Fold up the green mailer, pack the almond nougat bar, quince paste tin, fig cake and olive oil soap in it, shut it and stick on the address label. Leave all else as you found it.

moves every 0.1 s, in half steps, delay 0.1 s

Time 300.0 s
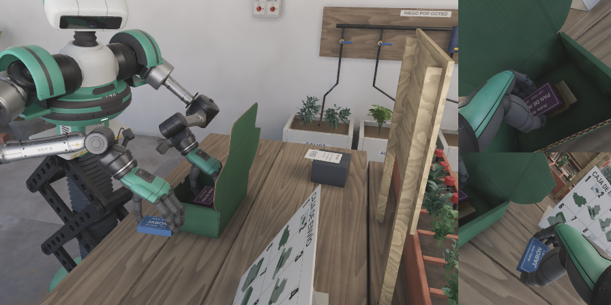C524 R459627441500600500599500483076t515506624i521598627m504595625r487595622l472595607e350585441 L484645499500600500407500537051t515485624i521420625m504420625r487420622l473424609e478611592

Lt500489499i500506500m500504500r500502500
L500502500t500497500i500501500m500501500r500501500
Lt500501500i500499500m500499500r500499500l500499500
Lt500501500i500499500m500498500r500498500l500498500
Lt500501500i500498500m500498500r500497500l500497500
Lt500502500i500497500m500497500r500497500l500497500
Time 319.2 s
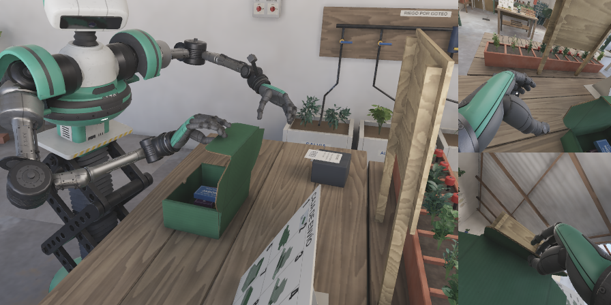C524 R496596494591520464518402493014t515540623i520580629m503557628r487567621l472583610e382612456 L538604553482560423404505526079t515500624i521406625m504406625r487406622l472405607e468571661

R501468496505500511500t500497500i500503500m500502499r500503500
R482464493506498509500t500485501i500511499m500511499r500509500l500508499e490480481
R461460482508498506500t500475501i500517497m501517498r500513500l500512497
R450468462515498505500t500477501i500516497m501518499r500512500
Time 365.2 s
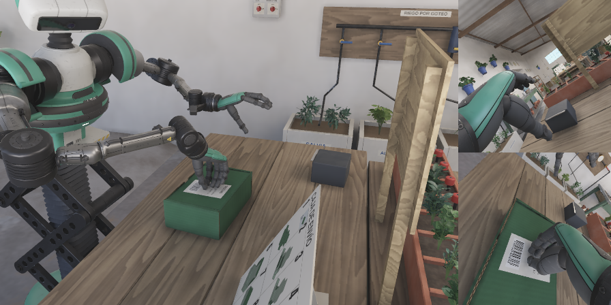C524 R485633494502600501556498583004t515538624i521557625m504558625r488559621l473561610e399584432 L524607557575562475442579520096t515512623i521395624m504394626r487393622l472397603e438589652

hold
Rt501490501i501505500m500503500r500501500l500501500
R497502497t501483501i500511500m500510501r500507500l500507500
R494488500t501475500i500518499m500516500r500512500l501508500
R473484512500492500500t500475500i500516499m501517500l500509500
R451486525501482499500t499493500i500505500m501508500r500507500l500508500e483492486
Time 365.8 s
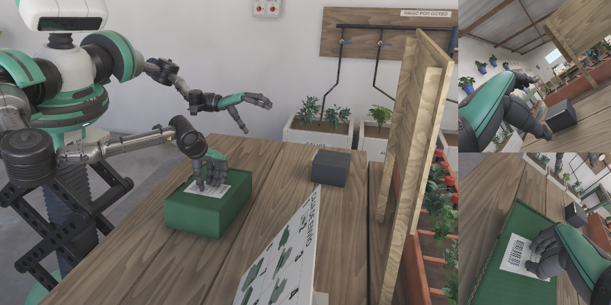C524 R484632494501600500556499583030t516523625i521569625m504567626r487566621l473567610e399583432 L524607557575562475442579520096t515512623i521395624m504394626r487393622l472397603e438589652

R454500522500484500500t499505500i500498501m501500500
R476510512t500509500m500497500r500501500
R493516504t500506500
R499518501i500499500m499499500
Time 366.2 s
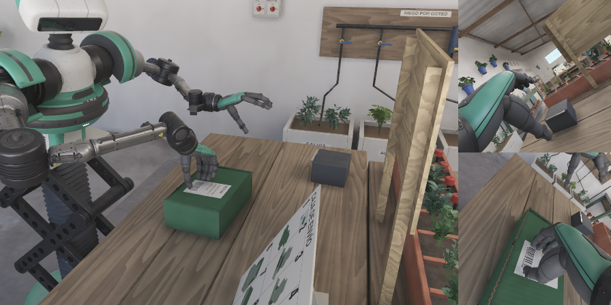C524 R477631497501600500548499588041t515517624i521574625m505574625r487573621l473574610e396583430 L524607557575562475442579520096t515512623i521395624m504394626r487393622l472397603e438589652

R499514499
R499514499
Rm500499500
Rt500501500
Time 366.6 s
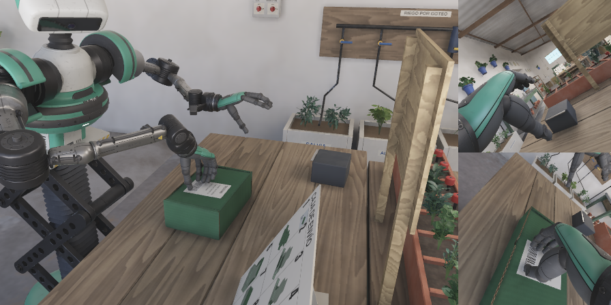C524 R476633498501600500548499588037t515521624i521572625m504573625r487573621l473574610e396584430 L524607557575562475442579520096t515512623i521395624m504394626r487393622l472397603e438589652

hold
R499514499
Rt500502500
Ri499499500m500499501
hold
hold
Rt500503500m501499501
Ri500501500
hold
hold
hold
Rt499504499
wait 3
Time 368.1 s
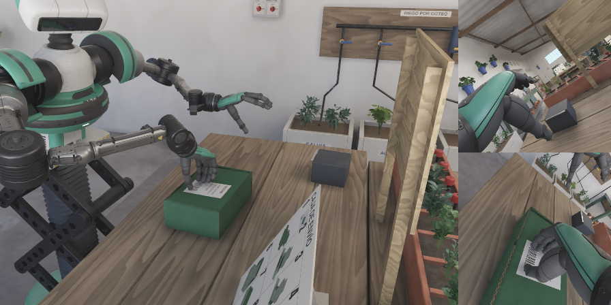C524 R477633498502600501548499588036t515521624i520572625m504572625r487573621l473574610e396584430 L524607557575562475442579520096t515512623i521395624m504394626r487393622l472397603e438589652

Rt499503500m499500500
hold
hold
Ri501500500
Ri501499500
Rm501500501
Rt500501501
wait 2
R499516499
hold
Rt500500499
hold
Rt500499500
hold
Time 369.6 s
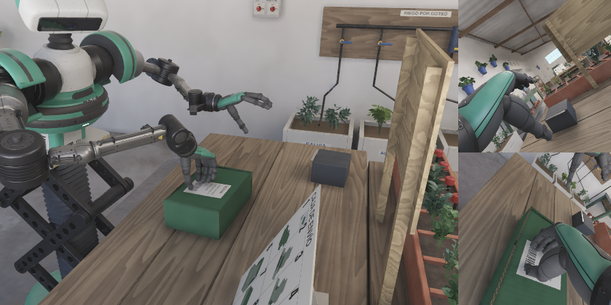C524 R477633498502600500548499588034t515522624i521571625m504572625r487573621l473574610e396584430 L524607557575562475442579520096t515512623i521395624m504394626r487393622l472397603e438589652

Ri500501500
hold
Rm500501500
hold
Rm499501501
Rt500499500
R499514499i499499500
R500510497t501498500
R501506499m500502501
R504506496
R509506494
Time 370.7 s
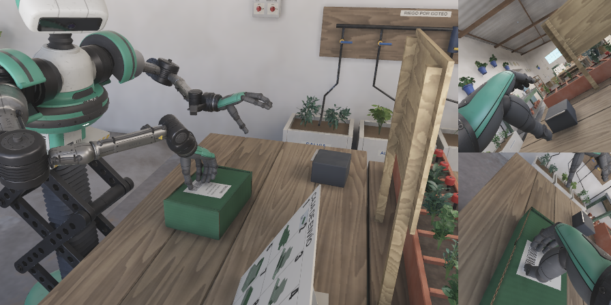C524 R476633498501600501548499588034t515522624i521572625m504571625r487573621l473574610e396584430 L524607557575562475442579520096t515512623i521395624m504394626r487393622l472397603e438589652

R510504493i501500500
R510504493t499499501
R510504493
R509506494
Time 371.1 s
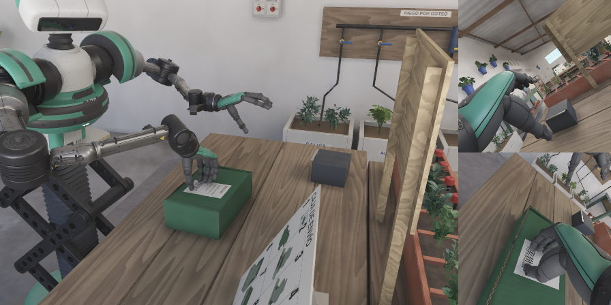C524 R478633497501600501548499588035t516521624i521571625m504572625r487573621l473574610e397584431 L524607557575562475442579520096t515512623i521395624m504394626r487393622l472397603e438589652

Rt498499500m500502501
Rt497500500
Rt496500500
R503506497
Rt496500500
Rt496500499
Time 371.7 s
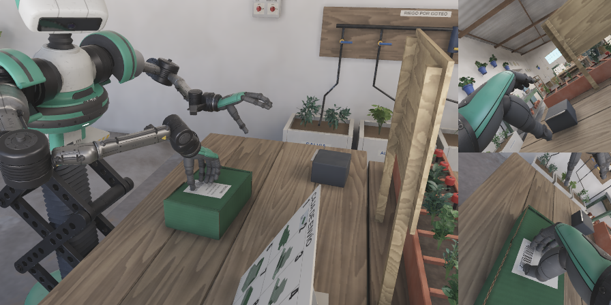C524 R479633497501600501548499588036t516521625i521571625m504572625r487573621l473574610e397584431 L524607557575562475442579520096t515512623i521395624m504394626r487393622l472397603e438589652

hold
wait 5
Rt500501500
R503504497t500498500i500503500m500505500r500502500l500502500
R503488497t501492500i500508500m500511500r500508500l500508500
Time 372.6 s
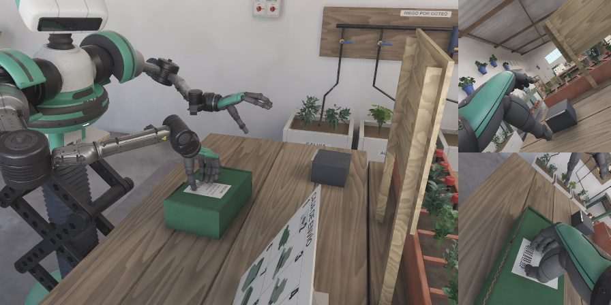C524 R479633497501600501548499588035t513521624i521571625m504572625r487573621l473574610e397584431 L524607557575562475442579520096t515512623i521395624m504394626r487393622l472397603e438589652

R503466494t501484500i500513500m500517500r500513500l500512500
R493444473500506500500t501482500i500516500m500518500r500515500l500512499
R480434447500516500500t501483500i500517500m500515500r500516500l500511497
R473428429500522500500t501485500i499517500m500514500r500514500l500512496e447462465
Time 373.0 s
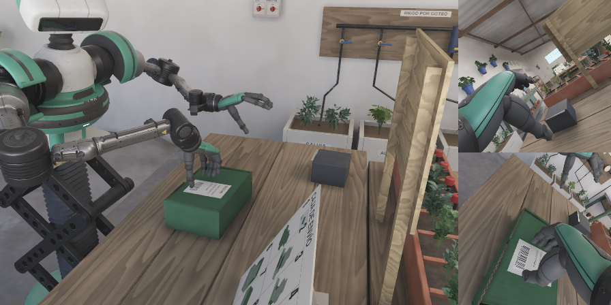C524 R479627494501600501549499587065t514507624i522585626m504589625r487586622l473587609e396582430 L524607557575562475442579520096t515512623i521395624m504394626r487393622l472397603e438589652

R470430423499522501500t500486499i500515499m500513500r500516500l500512495
R470442417500526500500l500509496
R468462415503532500500i500503499l499506497
R468472409503536497500
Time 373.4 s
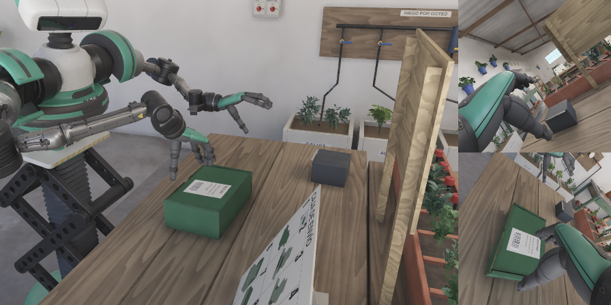C524 R473613479502600500563499578096t515489623i521604625m504606626r487605622l473601604e384575423 L524607557575562475442579520096t515512623i521395624m504394626r487393622l472397603e438589652

R465474406504538496500
R466476405504538496500
R469476405504536496500
R471478409503536497500
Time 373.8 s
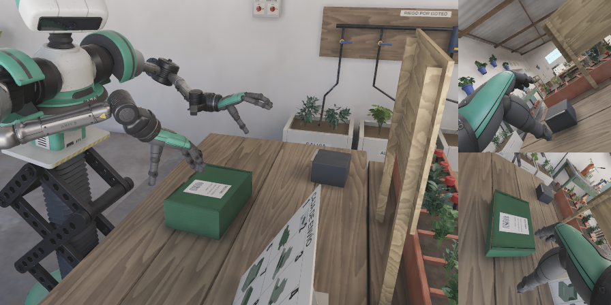C524 R466607459505600502582494558096t515488623i521606624m504607625r487607622l472604602e366571418 L524607557575562475442579520096t515512623i521395624m504394626r487393622l472397603e438589652

R470476412501536496500
R478484440501526496500
R491492476
hold
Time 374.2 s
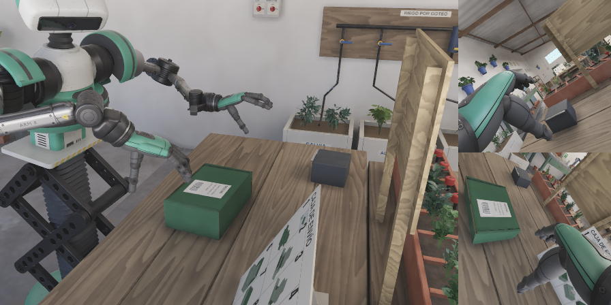C524 R460603442509600503593491537096t515488623i521606624m504607625r487607622l472604602e352568418 L524607557575562475442579520096t515512623i521395624m504394626r487393622l472397603e438589652

hold
hold
hold
hold
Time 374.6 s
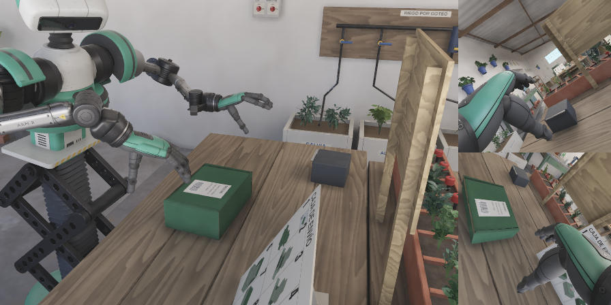C524 R460603442509600503593491536096t515488623i521606624m504607625r487607622l472604602e352568418 L524607557575562475442579520096t515512623i521395624m504394626r487393622l472397603e438589652

hold
hold
hold
hold
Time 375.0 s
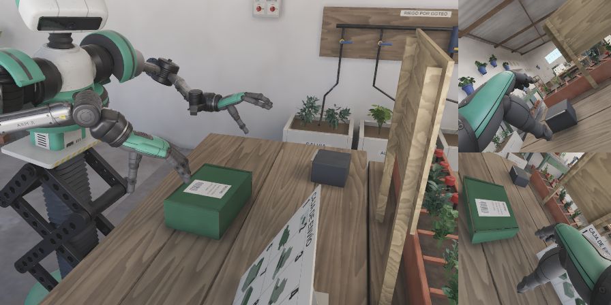C524 R460603442509600503593491536096t515488623i521606624m504607625r487607622l472604602e352568418 L524607557575562475442579520096t515512623i521395624m504394626r487393622l472397603e438589652

hold
hold
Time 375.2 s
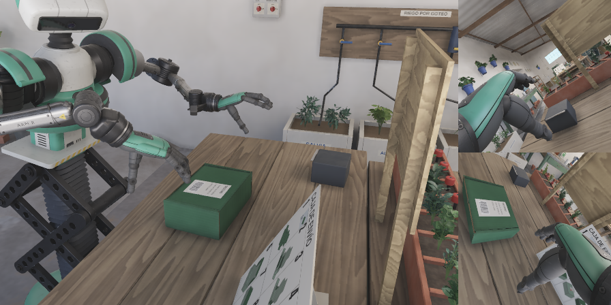C524 R460603442509600503593491536096t515488623i521606624m504607625r487607622l472604602e352568418 L524607557575562475442579520096t515512623i521395624m504394626r487393622l472397603e438589652

hold
hold
hold
hold
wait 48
done
